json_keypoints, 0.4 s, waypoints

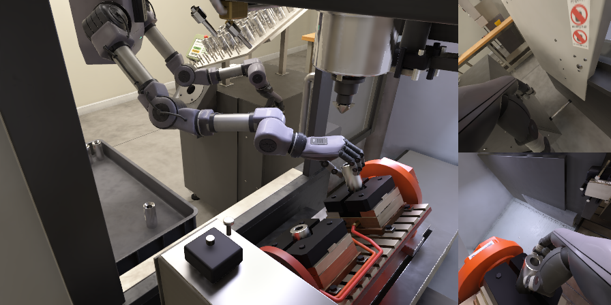R 717 -603 274, 63 -12 -77, 74 -19 64, 34, tips 15 22 124, 23 72 125, 5 71 126, -12 65 122, -32 66 109. L 627 91 114, -8 -12 -99, -83 -54 13, 96, tips 15 12 123, 26 -105 124, 5 -106 125, -16 -106 122, -40 -102 103. Base. Camera 392 -1325 751, 2 86 -50, 100 -3 -1
{"right": {"points": [641.8, -587.9, 366.4, 697.3, -597.2, 257.0, 737.6, -607.8, 291.8], "thumb": [15.2, 22.2, 124.3], "index": [22.7, 72.2, 125.3], "middle": [5.0, 70.8, 125.9], "ring": [-12.4, 65.1, 121.9], "little": [-32.1, 66.2, 108.8]}, "left": {"points": [636.4, 105.0, 232.4, 579.3, 59.1, 121.1, 675.5, 122.1, 106.1], "thumb": [15.0, 12.0, 123.1], "index": [25.9, -105.4, 124.4], "middle": [5.0, -106.2, 125.3], "ring": [-16.1, -106.4, 121.7], "little": [-39.7, -102.0, 103.2]}, "base": [0.0, 0.0, 0.000]}

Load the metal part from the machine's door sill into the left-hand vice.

{"right": {"points": [640.5, -587.6, 368.9, 695.0, -596.7, 258.6, 737.5, -607.9, 295.4], "thumb": [15.5, 20.4, 124.0], "index": [22.8, 74.8, 125.3], "middle": [5.0, 72.9, 125.7], "ring": [-12.4, 67.9, 121.9], "little": [-32.7, 69.1, 108.9]}, "left": {"points": [636.8, 104.6, 232.6, 579.6, 58.6, 121.3, 675.9, 121.6, 106.3]}, "base": [0.0, 0.2, 0.000]}
